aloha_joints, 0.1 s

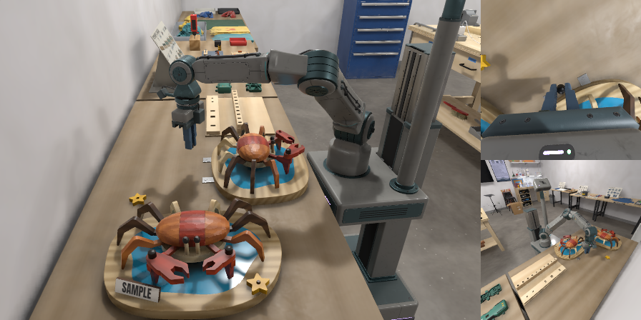R joints 131 -48 106 82 46 83 6, 610 75 90, 0 0 -100, -50 -87 0, 15. Torso joints 392. Base. Camera 594 1050 593, -12 -86 -50, -99 14 0
[2.290, -0.841, 1.856, 1.432, 0.802, 1.453, 0.096, 0.13, 0.392, 0.000, 0.000, 0.000]

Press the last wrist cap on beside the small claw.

[2.212, -0.765, 1.789, 1.492, 0.745, 1.478, 0.090, 0.00, 0.392, 0.000, 0.000, 0.000]
